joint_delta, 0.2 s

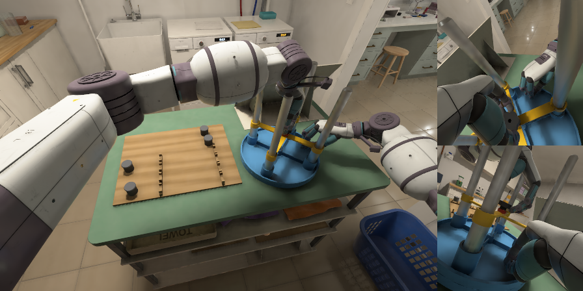R joints 64 43 -35 66 115 -69 -69, 796 -292 39, 3 47 -88, 40 81 44, 0, tips 20 56 151, 30 65 155, 6 62 152. L joints 103 12 -83 81 65 -75 49, 761 -181 164, -25 3 -97, -89 38 24, 40, tips 20 -26 153, 30 -87 155, 6 -86 154. Torso joints 476. Base. Head 6 46. Camera 195 9 620, 70 7 -72, 10 -99 0

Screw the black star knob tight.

R500495496488498498497500t506529485i499475488m501491496 L500496499497489493529485t503481496i499510497m500501499 B500500500
